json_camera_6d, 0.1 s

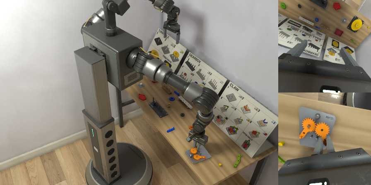R 360 344 1787, 2 77 64, -77 -40 50, 13. L 224 -374 1989, 2 77 64, -66 -47 59, 110. Base. Camera 1449, -2 -77 -64
{"right": {"position": [0.360, 0.344, 1.787], "rotation": [-0.639, 0.504, -0.582, -0.769, -0.398, 0.500], "gripper": 0.013}, "left": {"position": [0.224, -0.374, 1.989], "rotation": [-0.754, 0.432, -0.494, -0.656, -0.472, 0.589], "gripper": 0.110}, "base": [0.000, 0.000, 0.000]}

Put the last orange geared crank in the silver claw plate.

{"right": {"position": [0.361, 0.347, 1.789], "rotation": [-0.638, 0.504, -0.582, -0.770, -0.398, 0.499], "gripper": 0.000}, "left": {"position": [0.224, -0.374, 1.989], "rotation": [-0.754, 0.432, -0.494, -0.656, -0.472, 0.589], "gripper": 0.110}, "base": [0.000, 0.000, 0.000]}
